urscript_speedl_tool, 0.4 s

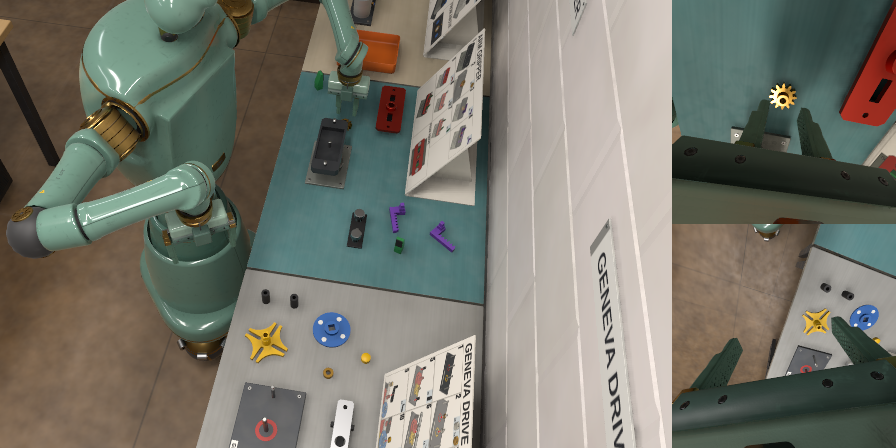R -228 1129 728, 0 100 0, 93 0 37, 110. L 84 1339 1351, -1 100 0, 99 1 -17, 36. Base. Camera 1407, 3 82 58, 100 -4 0

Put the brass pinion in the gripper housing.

speedl(in_tool([0.000, 0.000, 0.000, 0.00, 0.00, 0.00]), a=5) # right
rq_move(0) # right
speedl(in_tool([0.000, -0.002, 0.022, 0.00, 0.00, 0.00]), a=5) # left
rq_move(173) # left
set_base([0.000, 0.000, 0.000])
